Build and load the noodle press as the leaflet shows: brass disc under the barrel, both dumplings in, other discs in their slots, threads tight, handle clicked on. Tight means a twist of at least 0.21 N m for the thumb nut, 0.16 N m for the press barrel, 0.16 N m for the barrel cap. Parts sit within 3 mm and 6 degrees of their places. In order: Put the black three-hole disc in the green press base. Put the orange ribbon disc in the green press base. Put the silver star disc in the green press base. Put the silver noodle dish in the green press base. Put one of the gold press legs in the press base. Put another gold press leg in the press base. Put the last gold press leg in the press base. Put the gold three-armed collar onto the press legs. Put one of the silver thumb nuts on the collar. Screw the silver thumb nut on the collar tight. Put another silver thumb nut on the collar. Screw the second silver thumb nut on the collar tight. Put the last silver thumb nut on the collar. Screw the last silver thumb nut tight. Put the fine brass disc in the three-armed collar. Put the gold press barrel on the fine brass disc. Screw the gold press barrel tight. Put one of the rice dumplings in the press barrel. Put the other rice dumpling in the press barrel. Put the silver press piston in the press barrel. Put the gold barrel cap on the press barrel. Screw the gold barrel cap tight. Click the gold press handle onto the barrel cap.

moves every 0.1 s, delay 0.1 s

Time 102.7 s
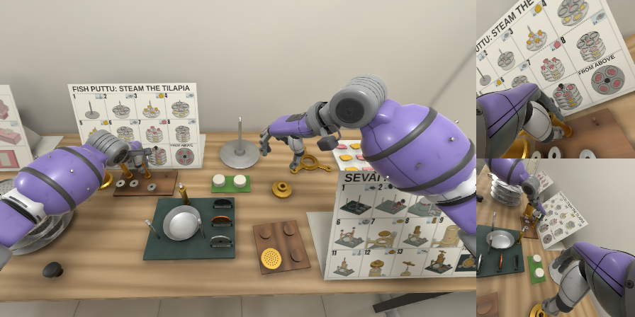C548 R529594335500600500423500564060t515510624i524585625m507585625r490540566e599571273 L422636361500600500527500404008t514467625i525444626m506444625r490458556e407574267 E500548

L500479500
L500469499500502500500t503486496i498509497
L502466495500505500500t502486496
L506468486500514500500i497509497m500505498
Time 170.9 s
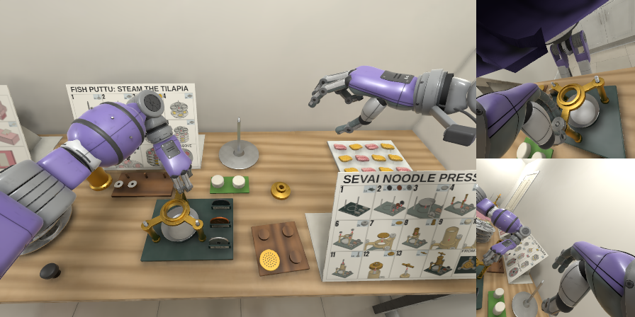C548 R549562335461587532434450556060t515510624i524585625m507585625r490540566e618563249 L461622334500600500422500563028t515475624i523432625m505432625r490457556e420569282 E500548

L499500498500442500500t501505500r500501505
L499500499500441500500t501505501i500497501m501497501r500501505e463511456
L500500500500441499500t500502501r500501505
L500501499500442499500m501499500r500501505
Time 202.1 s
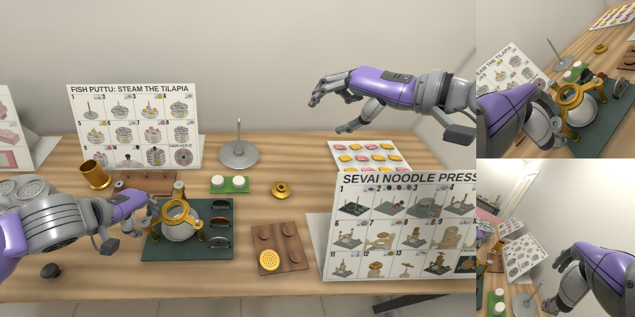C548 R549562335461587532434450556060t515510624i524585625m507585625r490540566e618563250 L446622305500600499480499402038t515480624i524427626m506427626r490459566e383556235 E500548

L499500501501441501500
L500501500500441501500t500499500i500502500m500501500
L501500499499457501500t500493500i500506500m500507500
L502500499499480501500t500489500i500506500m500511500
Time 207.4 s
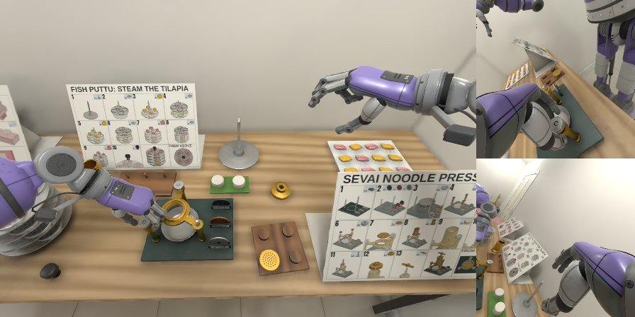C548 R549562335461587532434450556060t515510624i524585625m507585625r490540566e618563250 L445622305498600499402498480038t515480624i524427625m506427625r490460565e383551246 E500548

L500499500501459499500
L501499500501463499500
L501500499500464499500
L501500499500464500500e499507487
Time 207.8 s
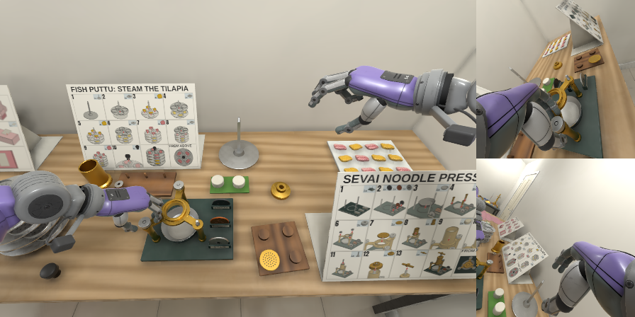C548 R549562335461587532434450556060t515510624i524585625m507585625r490540566e618563250 L445622305499600499428499431037t515479624i524427625m506427625r490459566e381546239 E500548

L501499500501464500500e503519486
L501500500501458500500e508532485
L500500501501449500500
L499500501501443501500
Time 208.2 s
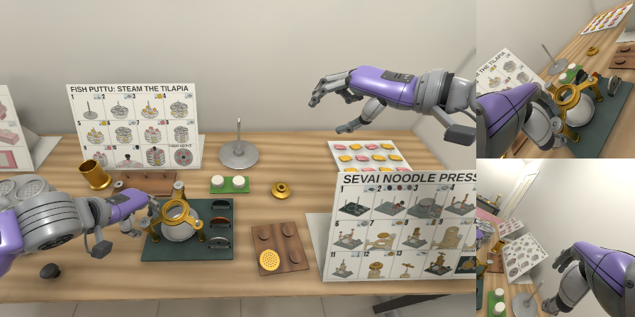C548 R549562335461587532434450556060t515510624i524585625m507585625r490540566e618563250 L446622305500600499470499405037t515479624i524427625m506427625r490459566e382553235 E500548

L499500501501441501500
L499500501500442501500
L500500500500441501500t500499500m500501500
L501500499499456501500t500494500i500506500m500506500
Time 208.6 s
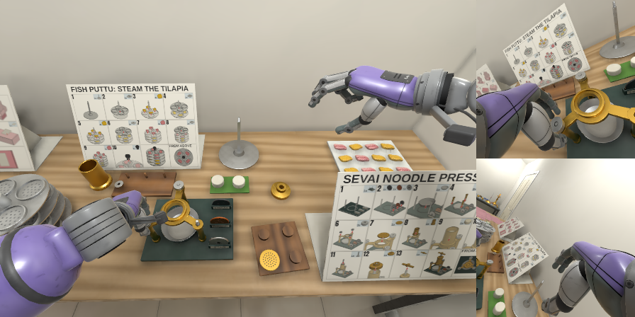C548 R549562335461587532434450556060t515510624i524585625m507585625r490540566e618563250 L445622305501600501551500414037t515479624i524427625m506427625r490459566e396578235 E500548

L502500499499479501500t500489500i500511500m500511500
L501500499499495501500t501494499i500502500m500503499
L500501499499501501500t502483495i499507498m499507497r500500498
L500501500499516500500t503471489i498512496m499514494r500500497e481485497
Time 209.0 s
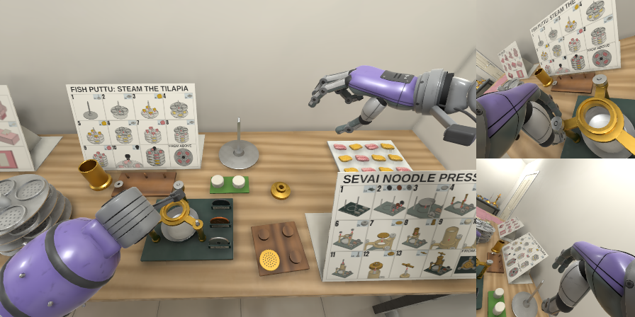C548 R549562335461587532434450556060t515510624i524585625m507585625r490540566e618563250 L446622305500600500573500431022t516471624i523434625m506433625r490459565e408589239 E500548

L499500501500538500500t503467485i498517494m499517492r500500497
L499500500500553500500i498515495m500516493r500500497
L499500500500558500500t503466485i498515495m500517493r500500497
L500500500500559500500t502466485r500500497
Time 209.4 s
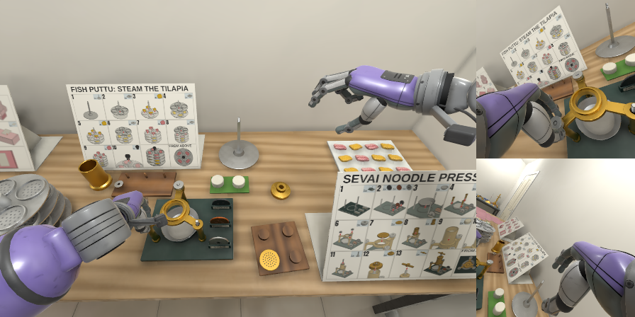C548 R549562335461586532434450556060t515510624i524585625m507585625r490540566e618563250 L446622305499600500516500401019t517470624i523436624m506435624r490459561e391571234 E500548

L500501500499558499500r500499497
L500500501499551499500t501467485r500499497e480450509
L500500501500543498500t502468486i498513495m499516493e489463513
L500500501500537498500t501469487i498513496m499515494r500499498e495475514
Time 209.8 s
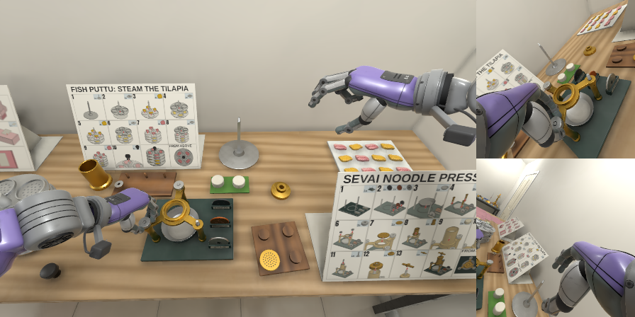C548 R549562335461587532434450556060t515510624i524585625m507585625r490540566e618563250 L446622305498600499451499413019t516470624i523437624m506435624r490458558e382553235 E500548

L500500501500535499500t501470488i499512496
L500500502500536500500t501471488m500514494r500499499
L500501502500536499500
L501501502500538499500t500472489i498511496m501513495
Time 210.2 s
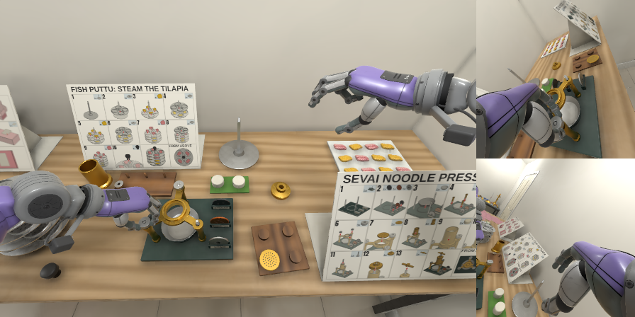C548 R549562335461587532434450556060t515510624i524585625m507585625r490540566e618563250 L445622305499600500415498448019t516470624i524437625m505435624r490457556e381547240 E500548

L501500502500545499500
L501500502500553499500t500473489
L502500501499558499500
L502500501499559500500e526520543
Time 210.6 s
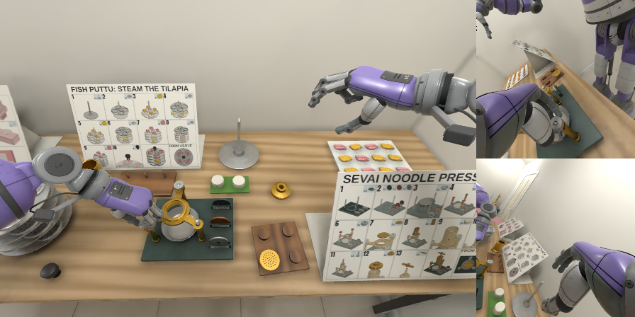C548 R549562335461587532434450556060t515510624i524585625m507585625r490540566e618563250 L445622305499600500401499513019t515470624i524437624m506435625r490457556e385554249 E500548

L503500501500559500500
L503500501500559500500e529507543
L503500500499560500500t501471489
L503500500499555500500
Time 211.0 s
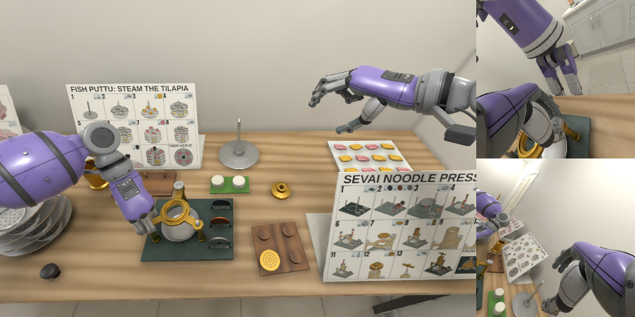C548 R549562335462587532434450556060t515510624i524585625m507585625r490540566e619563250 L445622305500600501443499582019t515470624i524437624m507435625r490457556e396560265 E500548

L503500500499536500500
hold
hold
Lt500472489
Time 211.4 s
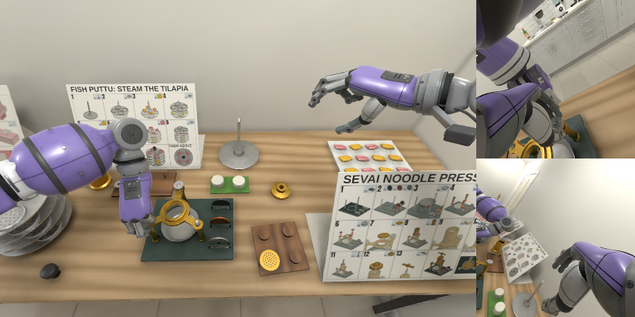C548 R549562335461587532434450556060t515510624i524585625m507585625r490540566e619563249 L445622305500600500481500598019t516470624i524437624m507435625r490457556e403561274 E500548

L500500500500500500500
hold
hold
hold
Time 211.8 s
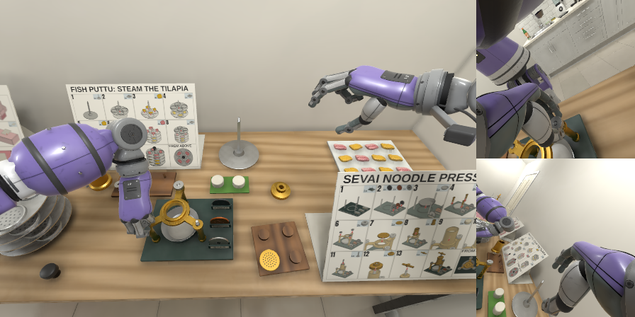C548 R549562335461587532434450556060t515510624i524585625m507585625r490540566e618563249 L445622305500600500481500598019t514470624i524437624m507435625r490457556e403560273 E500548

L502500499t501477491i498509497m499512495
L503500499t500490497i499504499m500505498
Lt500501500i500499500m500499500
L503500499500495500500
L502500499500476500500t500501500i500498500m500498500
L501501499500455500500t499501500i500498500m500497500
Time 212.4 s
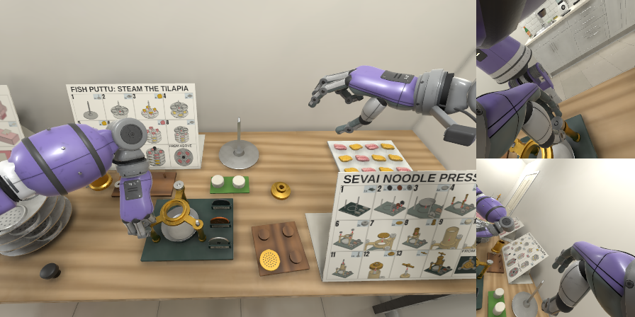C548 R549562335461587532434450556060t515510624i524585625m507585625r490540566e618563249 L446622305499600500468500595025t515474624i525435625m506433625r490457556e401561272 E500548

L500501499500444500500t499503499i500496500m500495500
L499500499500442499500t500507499i500493500m500495500r500502505
L499499500501441499500t501506500i499495500r500501505e470485460
L500499501501442500500t501503501i499497501r500501505
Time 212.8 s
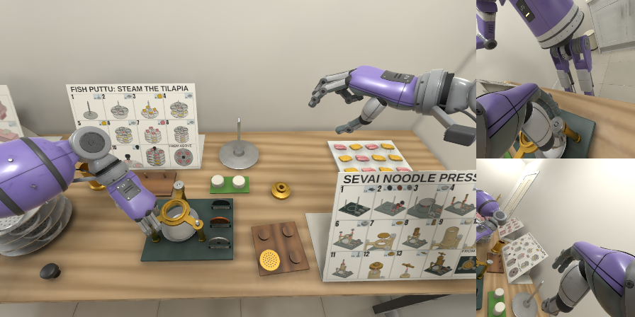C548 R549562335461586532434450556060t515510624i524585625m507585625r490540566e618563249 L446622305499600500409499541037t514480624i524428625m506428625r490459560e391558257 E500548

L500499500500442499500r500501505
L499500500501442499500r500501505
L499500500501450500500t500499500
L500499500501458499500
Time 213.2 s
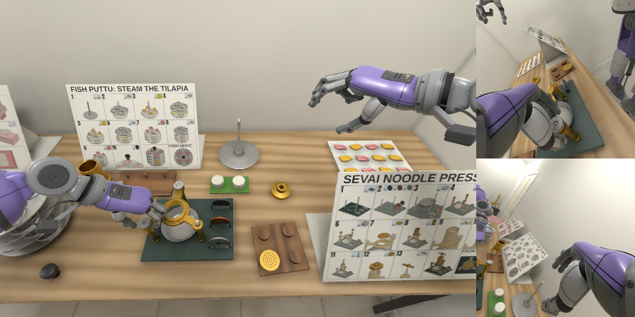C548 R549562335461586532434450556060t515510624i524585625m507585625r490540566e618563250 L445622305498600499407498464038t515480624i524427626m506427625r490460566e382549243 E500548

L501499500501462499500
L501500499501463499500e497498485
L501500499501463500500e500510485
L501500499500462500500e504522485
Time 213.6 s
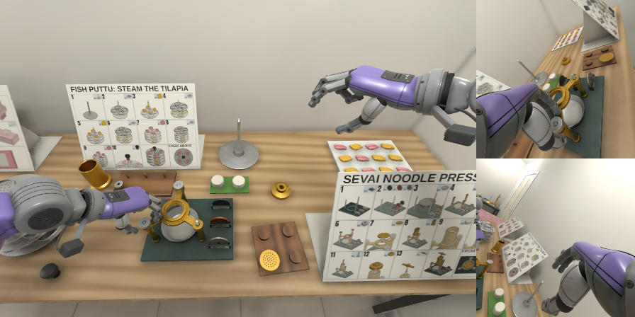C548 R549562335461587532434450556060t515510624i524585625m507585625r490540566e618563250 L446622305499600499433499426037t515480624i524427626m506427625r490460566e381547238 E500548

L501500500500455500500e511537484
L500499502501448500500
L499500502501443501500
L499501501501441501500
